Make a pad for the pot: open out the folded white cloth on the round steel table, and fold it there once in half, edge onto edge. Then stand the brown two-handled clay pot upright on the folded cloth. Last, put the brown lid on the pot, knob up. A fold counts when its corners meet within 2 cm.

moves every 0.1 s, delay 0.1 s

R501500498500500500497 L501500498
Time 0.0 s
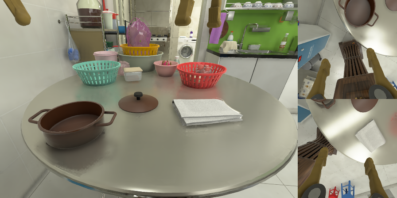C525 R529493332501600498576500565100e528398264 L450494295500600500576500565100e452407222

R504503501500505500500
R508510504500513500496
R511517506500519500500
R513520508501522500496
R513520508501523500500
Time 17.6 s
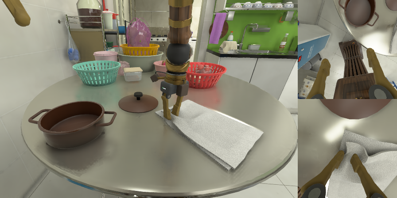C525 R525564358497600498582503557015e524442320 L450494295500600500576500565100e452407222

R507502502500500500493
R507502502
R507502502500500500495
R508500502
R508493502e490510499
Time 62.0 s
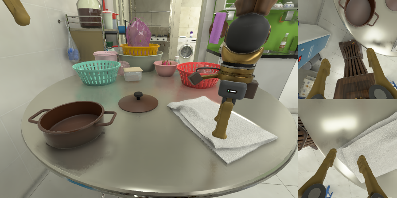C525 R550551325498600497546503589060e556420316 L450493295500600500576500565100e452407222

R500523495500504500500
R500531494
R501529496
R502522497
R502515498
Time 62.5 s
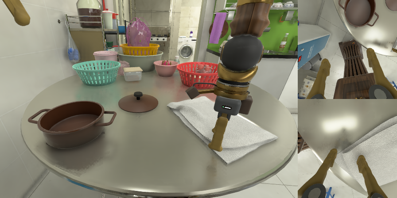C525 R549562323498600497549504587057e560431323 L450493295500600500576500565100e452407222

R502508499
hold
hold
hold
R503502501499500500493
R504502502499500500485
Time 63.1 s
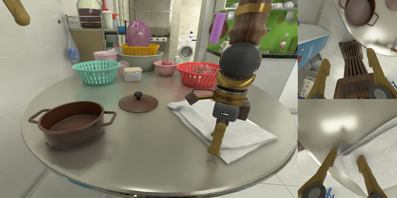C525 R549563324499600498549503587056e560433325 L450493295500600500576500565100e452407222

R505502504
R505502503499500501489
R506502504
R506502504500501501490
R506502505500501500500
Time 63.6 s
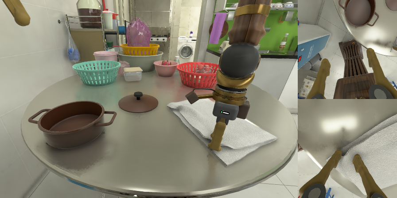C525 R550564325498600497549503587032e560433325 L450494295500600500576500565100e452407222

R505502504499500500490
R506502504
R505502504500500500493
R506501504500500500493
R505501504
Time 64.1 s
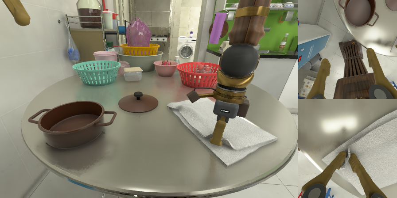C525 R552564328498600497549503587006e560433325 L450493295500600500576500565100e452407222

R506500504
R506499505
R507492504
R508485503
R509479501
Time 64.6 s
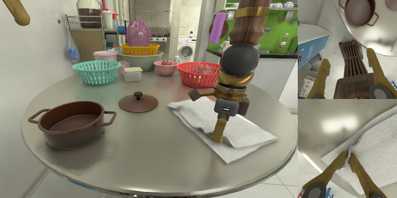C525 R553563330498600497549504587005e560432324 L450493295500600500576500565100e452407222

R510476501
R510477501500501499500
R510479501499500498500e469488490
R510480501e466490491
R510482501498500498500e467493492
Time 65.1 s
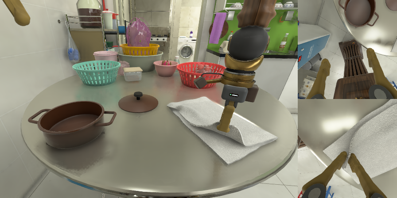C525 R556555330499600496550504587005e559424319 L450493295500600500576500565100e452407222

R508487501e473497496
Re477502500
hold
R502499499
hold
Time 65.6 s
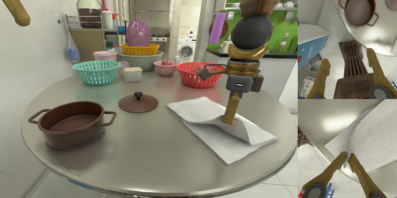C525 R558550331500600495549505587005e555421316 L450494295500600500576500565100e452407222

R502499498501501500500
R501501494502508499500
R501503490504515497500
R500504486504520496500
R500504485505522496500
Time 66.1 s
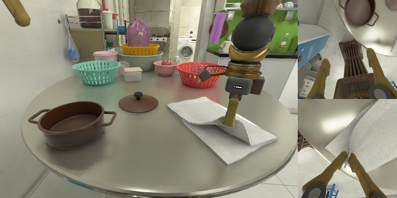C525 R558551329502600497558501581005e555421316 L450494295500600500576500565100e452407222

R501504484505522496500
R501505485505522496500
R501508485505523496500
R499512485505523496500
R499516485505523496500e498523516
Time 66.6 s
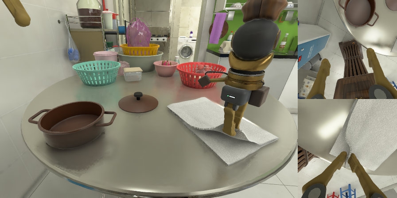C525 R557553323508600503581492557005e559422318 L450494295500600500576500565100e452407222

R499517487505521496500e498525517
R500512491503514497500e492519512
Re484510507
hold
R503500497500501500500
